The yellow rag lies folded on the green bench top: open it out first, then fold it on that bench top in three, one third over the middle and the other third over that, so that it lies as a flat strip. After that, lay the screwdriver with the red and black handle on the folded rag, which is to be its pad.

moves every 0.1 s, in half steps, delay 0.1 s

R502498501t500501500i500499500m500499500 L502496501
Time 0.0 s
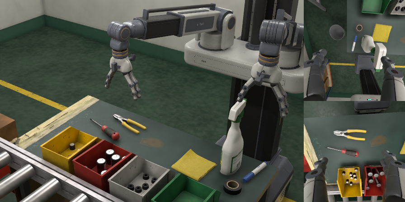C530 R471699612500600500582500443126t500425646i512574647m488574647e487642630 L587673539500600501418500558126t500575645i512426647m488426647e596619561

R521504485t500509500i500491500m500491500 L501478503
R551512458t500512500i500488500m500488500 L501452503t500499500i500501500m500501500
R571520440t500511500i500489500m500489500 L503440507500504500500t500491500i500509500m500509500
R578522433t500508499i500490499m500490499 L504448512500510500500t500488500i500512500m500512500
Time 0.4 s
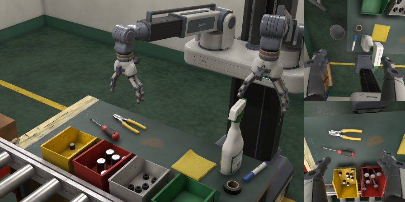C530 R477701606500600500582500443112t500435646i512564647m488564647e491643627 L587667539500600501418500558126t500574646i512427647m488427647e596616561

R578524433t500507500i500489500m500489500 L505464522500516500500t500489500i500511500m500511500
R577522434498500499500t500506500i500489500m500489500 L503478530499522502500t500491500i500511500m500511500
R577522434t500506500i500488500m500488500 L505490534497526501500t500493500i500511500m500511500
R575522433t500507500i500489500m500489500 L504496528497522501500t500494500i500511500m500511500
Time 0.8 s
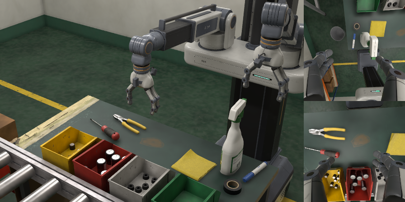C530 R493707592500600500582500443091t500443646i512551647m488551647e504648615 L588661544500600500426500568102t500561646i512441647m488441647e597609564

R558516451t500508500i500489500m500489500 Lt500494500i500511500m500511500
R528506477t500508500i500488500m500488500 Lt500494500i500511500m500511500
R507500497t500508500i500488500m500488500 Lt500493500i500511500m500511500
Rt500509500i500488500m500488500 Lt500492500i500511500m500511500
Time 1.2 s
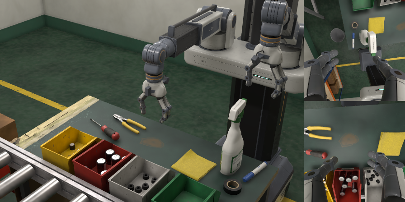C530 R503710584500600500582500443069t500452646i512538647m488538647e513651606 L588661546500600499432500573082t500553646i512455647m488455647e598610568

Rt500509500i500495500m500495500 Lt500491500i500512500m500512500
Rt500510500i500495500m500495500 Lt500491500i500512500m500512500
Rt500512500 Lt500491500i500512500m500512500
R501494503t500503499i500496499m500496499 L502496504t500491500i500506500m500506500
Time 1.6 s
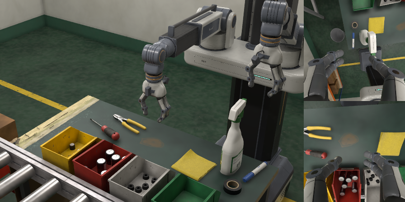C530 R503710584500600500582500443050t500462646i512530647m488530647e513651606 L588661546500600499431500573059t500543646i512468647m488468647e598610567

Rt500511497i500489497m500489497 Lt500489500i500506500m500506500
Rt500503499i500498499m500498499 Lt500488500i500504500m500504500
Rt500512498i500493499m500493499 Lt500494500i500502500m500502500
Rt500500501i500505501m500505501 Lt500492498i500508498m500508498
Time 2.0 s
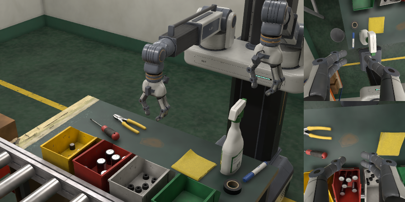C530 R503709584500600500582500443035t500471644i512523645m488523645e513651606 L588661546500600499431500573039t500531646i512475647m488475647e598609568

R508500495 L501498505497504501500t500495500i500501500m500501500
R534508471 L505502519491514504500t500491497i500506498m500506498
R563518447498500499500t500498501i500503501m500503501 L509506531484522507500t500484495i500510497m500510497
R577524434 L511508537481528508500t500500501i500498500m500498500
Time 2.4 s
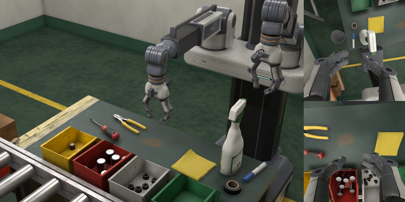C530 R507711580500600500582499443038t500472645i512527646m488527646e515651604 L589661548498600496436502577027t500523644i512479646m488479646e599610570

R578526433 L511508537480528509500t500505502
R575528433 L510508538483530509500
R573536437 L507508539484530507500t500504501i500496501m500496501
R565552446 L499506541485532502500
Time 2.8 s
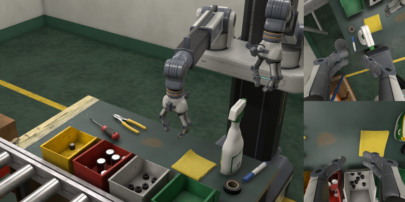C530 R523717566501600499582499443040t500471646i512528647m488528647e528656592 L591663555490598484453509588030t500524645i512477646m488477646e605614584

R560566454 L493504543486534501500
R553576462 L488504544489536498500
R547572468498498499500 L488504539492532498500
R527544482 L492502525495520497500
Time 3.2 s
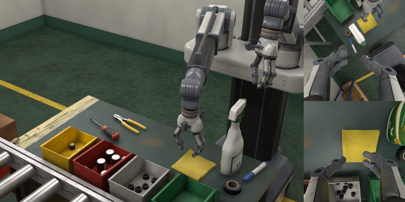C530 R535732556501600499582499443040t500471646i512528647m488528647e538667582 L589665563485596478476518595032t500525646i512476646m488476646e607617596

R510512495498500499500
R501498503
hold
R501502503
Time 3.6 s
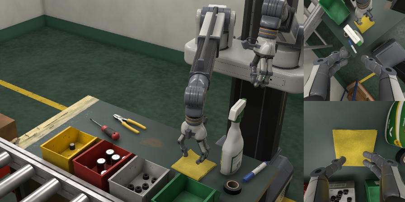C530 R537735555501600499582498443040t500471646i512528647m488528647e541672580 L588665565484596477481520596032t500525646i512476646m488476646e607618599

R499518502
R499534502
R499532502
R499520502
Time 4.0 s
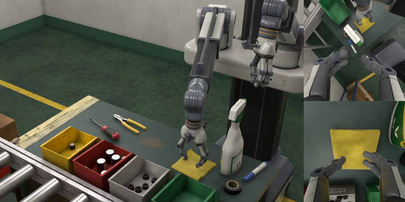C530 R537740555501600499582498443040t500471646i512528647m488528647e541676580 L588665565484596477481520596032t500525646i512476646m488476646e607618599

R501514503
R502512501
R502506501
hold
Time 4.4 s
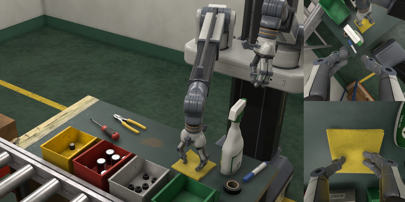C530 R537744555501600499582498443040t500471646i512528647m488528647e541679580 L588665565484596477481520596032t500525646i512476646m488476646e607618599

R500502500
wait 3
R500500504
R494500513
R490500524i500499500m500499500
R485500537
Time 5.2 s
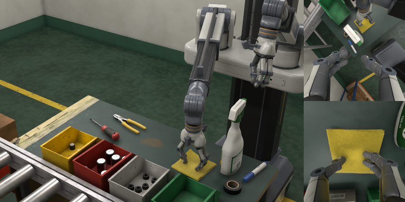C530 R537744555501600499582498443039t500472645i512528647m488528647e541679581 L588665565484596477481519596032t500525646i512476646m488476646e607618599

R482500541
R488500528
hold
hold
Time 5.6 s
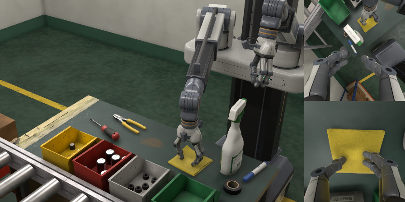C530 R534744562501600499582498443038t500472645i512528647m488528647e538679587 L588665565484596477481520596032t500525646i512476646m488476646e607618599

Rt500498500
R498500508
R491500523
R481500540t500498501
R476500551i500499499m500500499
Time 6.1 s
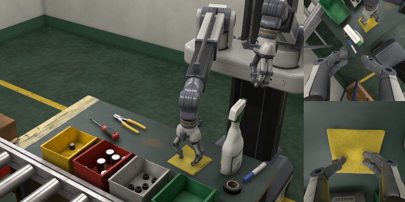C530 R533744563501600499582498443039t500472645i512528647m488528647e538679588 L588665565484596477481519596032t500525646i512476646m488476646e607618599

R477500554t500498501
R478500552
R478500552i500501500
R478500552m500500501
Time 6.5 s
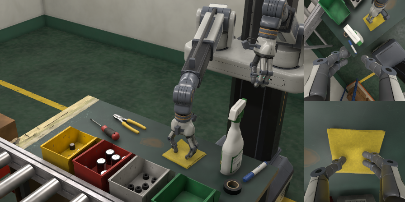C530 R528744573501600498582498443038t500472645i512527646m488527646e534679598 L588665565484596477481519596032t500525646i512476646m488476646e607618599

R477496549t500497501i500501501
R486478536501502498500
R495458520499506497500t500503500i500497500m500496500
R499458521497516498500t500506500i500495500m500495500
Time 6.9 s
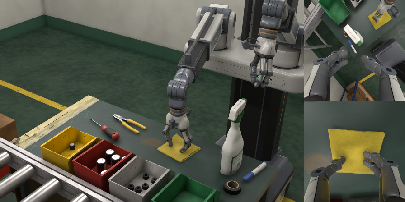C530 R524742582502600499582498443041t500470646i512528647m488528647e531678606 L588665565484596477481519596032t500525646i512476646m488476646e607618599

R500470531493526496500t500507499i500495500m500495500
R501484538491532495500t500505499i500495500m500496500
R501488538490534494500t500511497i500492498m500492498
R502490536490536494500t500502500i500498500m500499500
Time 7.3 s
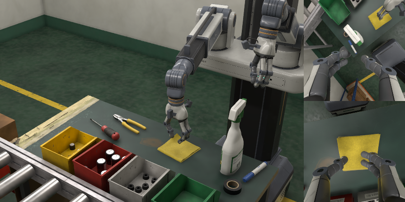C530 R524736587504600494572493430030t500476646i512523647m488523647e531673614 L588665565484596477481519596032t500525646i512476646m488476646e607618599

R502490536491534495500t500507498i500495498m500494498
R501490538491534495500t500496501i500502501m500502501
R501490538492534493500
R501492538491534492500
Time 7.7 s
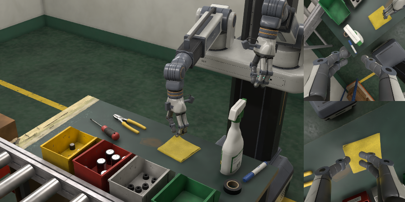C530 R524734594505599486552485416019t500482644i512518645m488518646e531672626 L588665565484596477481519596032t500525646i512476646m488476646e607618599

R502492536490534494500
R501492538491534495500
R501490538491534495500
R501492538491534495500
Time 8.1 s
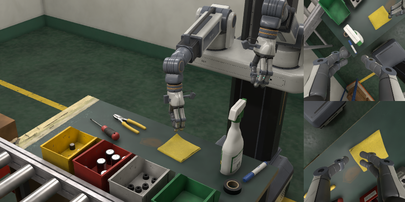C530 R524733602506597478529478407026t500478645i512521647m488521647e532671637 L588665565484596477481519596032t500525646i512476646m488476646e607618599

R502492536491532495500
R503494523495520497500
R502496508498508499500
hold
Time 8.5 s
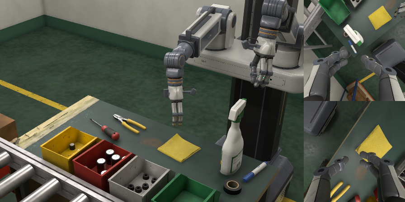C530 R524732608504596472508472404026t500478645i512521647m488521647e534671647 L588665565484596477481520596032t500525646i512476646m488476646e607618599

hold
hold
hold
R506522490497502501500
R512546479495504501500
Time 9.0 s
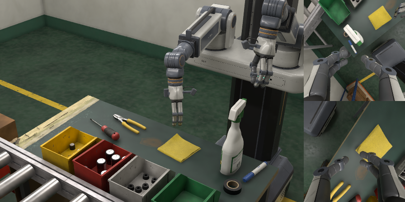C530 R525732608504596472508472404026t500478645i512521647m488521647e534671647 L588665565484596477481520596032t500525646i512476646m488476646e607618599

R513550478495506501500
R511538486
R506530494499502502500
R503522499
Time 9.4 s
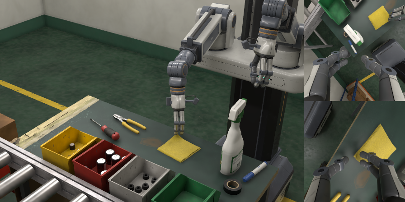C530 R527741604502595469505469405026t500478645i512521647m488521647e536678645 L588665565484596477481520596032t500525646i512476646m488476646e607618599

R502512501
hold
R499506497498500499500t500496502
Rt500496503
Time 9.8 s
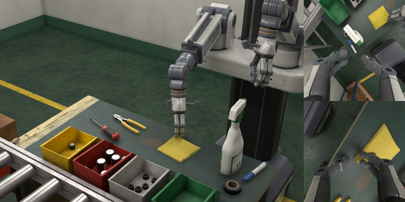C530 R527743604501595470505470405023t500481644i512521647m488521647e536680645 L588665566484596477481520596032t500525646i512476646m488476646e607618599

Rt500495503
hold
R502496497t500494503
R501488494t500493503
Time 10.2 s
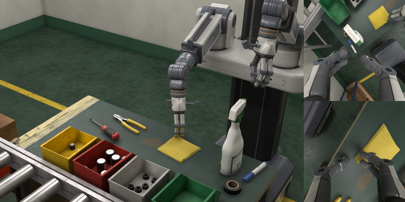C530 R527743604502595470504470405023t500480644i512521647m488521647e536680645 L588665566484596477481520596032t500525646i512476646m488476646e607618599

R502488480
R502490469
R500494465t500502499
R501494471
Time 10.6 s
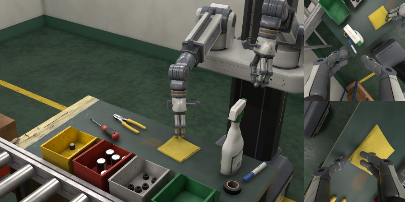C530 R527741599502595469505469405030t500474647i512521647m488521647e536679642 L588665565485596477481520596032t500525646i512476646m488476646e607618599

R501494482t500503499
Rt500502499
hold
Rt500505500i500496500m500496500
Rt500505500i500495500m500495500
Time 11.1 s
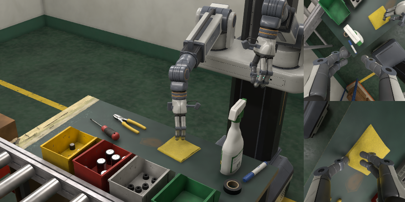C530 R527741596502595469505469405026t500478646i512521647m488521647e536678638 L588665565484596477481520596032t500525646i512476646m488476646e607618599

Rt500505500m500495500
Rt500506500i500495500m500495500
Rt500505500i500495500m500495500
Rt500505500i500495500m500495500
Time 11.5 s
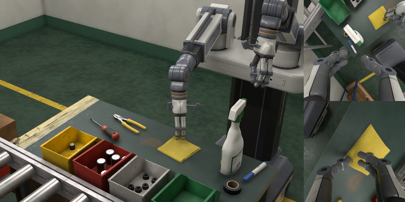C530 R527741596502595469505469405014t500484646i512515647m488515647e536678638 L588665565484596477481520596032t500525646i512476646m488476646e607618599

Rt500506500i500495500m500495500
Rt500505500i500495500m500495500
Rt500505500i500495500m500495500
Rt500506500i500495500m500494500
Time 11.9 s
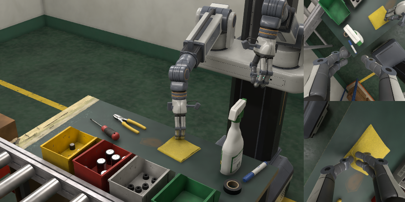C530 R527741596502595469505469405002t500490646i512510647m488509647e536678638 L588665565484596477481520596032t500525646i512476646m488476646e607618599

Rt500505500i500495500m500494500
Rt500506500i500495500m500494500
Ri500495500m500493499
Rt500504498i500498499m500495498
Rt500509496i500495498m500491496
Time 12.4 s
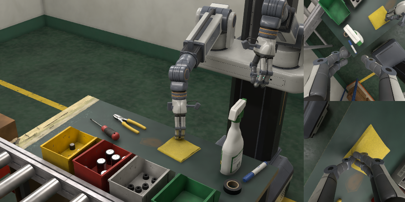C530 R527741596502595469505469405000t500494647i512504647m488506649e536678638 L588665565484596477481520596032t500525646i512476646m488476646e607618599

Rt500512494i500492496m500489495
Rt500513494m500488495
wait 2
R498480499
R495464497
R494456494
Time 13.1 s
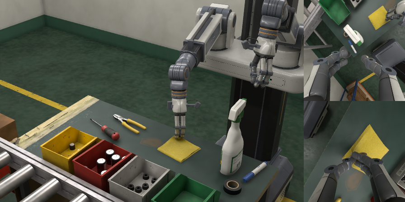C530 R527739596502595469505469405000t500495646i512502646m488506648e536678638 L588665565484596477481520596032t500525646i512476646m488476646e607618599

R494458494
R496472495
R498488499
hold
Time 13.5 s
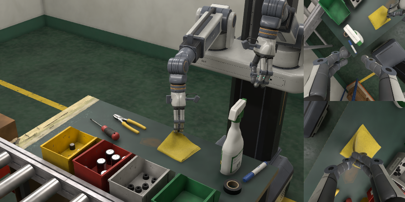C530 R526732595502595469505469405000t500495646i512502646m488506648e535672637 L588665565484596477481520596032t500525646i512476646m488476646e607618599

hold
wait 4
R484476476
R465454449
R448448431
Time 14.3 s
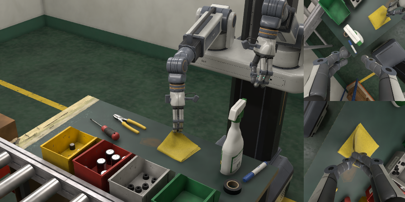C530 R524729591502595469505469405000t500495646i512502646m488506648e534671635 L588665565484596477481520596032t500525646i512476646m488476646e607618599

R438460428500502500500
R434480428505508499500
R436498431513516498500
R446516442517524499500
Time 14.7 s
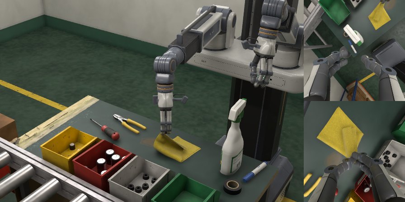C530 R512723576502596472501472404000t500495646i512502646m488506648e523664619 L588665565484596477481520596032t500525646i512476646m488476646e607618599

R457530455520530498500
R465538465523532497500
R467540466524532496500
R468542467524530496500
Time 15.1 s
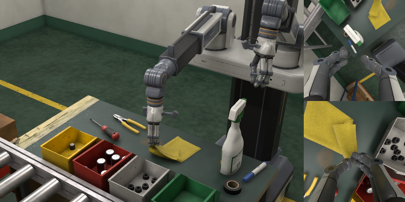C530 R502730567499599487480487403000t500495646i512502646m488506648e514667600 L588665565484596477481520596032t500525646i512476646m488476646e607618599

R469538470523528497500
R481522481514518499500
R492506493504508500500
hold
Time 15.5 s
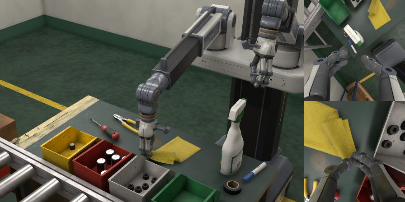C530 R497737562500600500464500407000t500495646i512502646m488506648e507674585 L588665565485596477481520596032t500525646i512476646m488476646e607618599

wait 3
Rm500489495
Rt500507496i500498498m500493496
Rt500496498i500507500m500503498
Rt500488499i500513500m500510498
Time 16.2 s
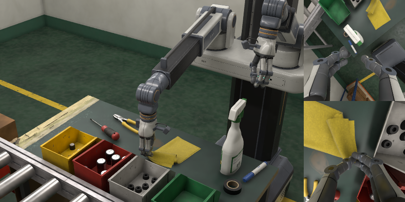C530 R497737562500600500464500407000t500495646i512502646m488506648e507674585 L588665565485596477481519596032t500525646i512476646m488476646e607618599

Rt500487500i500513501m500511499
Rt500488501m500510500
Rt500495500m500505500
Rt500499500
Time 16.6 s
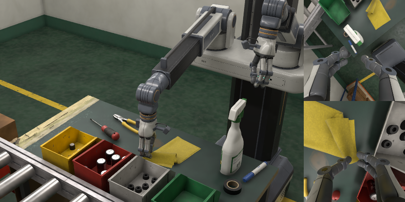C530 R497737562500600500464500407015t500483646i512514647m488515646e507674585 L588665565485596477481519596032t500525646i512476646m488476646e607618599

hold
hold
R501456503500502500500t500498500i500503500m500502501
R505420503500504500500t500489500i500512500m500511501
R520420510500516500500t500483500i500518500m500517500
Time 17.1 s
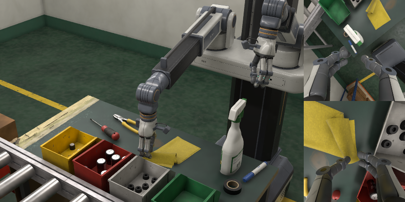C530 R497734562500600500464500407018t500482646i512516647m488517646e507671585 L588665565485596478481519596032t500525646i512476646m488476646e607618599

R534450518500530500500t500485500
R540472522500538500500
R543484521500540500500m500504500
R543490521500540500500
